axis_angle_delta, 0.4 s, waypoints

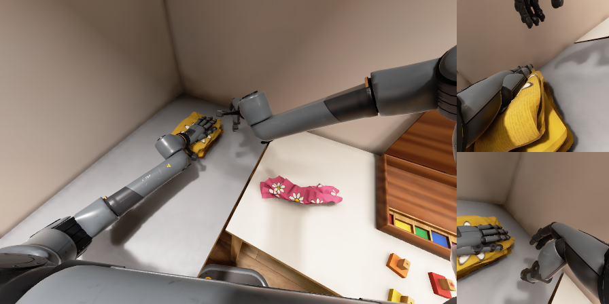R 638 39 930, 18 17 -97, 97 11 20, 57, tips 16 10 124, 27 83 125, 6 84 125, -16 83 121. L 646 171 790, 39 -18 -90, -85 31 -43, 28, tips 58 -104 74, 33 -144 95, 6 -152 102, -22 -144 96. Base. Camera 126 8 1371, 62 7 -78, 11 -99 0

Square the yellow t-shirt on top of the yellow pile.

right position: 0.0 0.0 0.0; gripper: 5.8; thumb: 0.0 0.0 0.0; index: 0.0 0.0 0.0; middle: 0.0 0.0 0.0; ring: 0.0 0.0 0.0
left position: 0.0 0.0 2.0; rotation: -0.89 -0.41 -0.20 0.1; gripper: 2.7; thumb: 0.0 0.0 0.1; index: 0.0 0.1 0.2; middle: 0.0 -0.1 0.0; ring: 0.0 0.0 0.0
base: 0.0 0.0 0.0
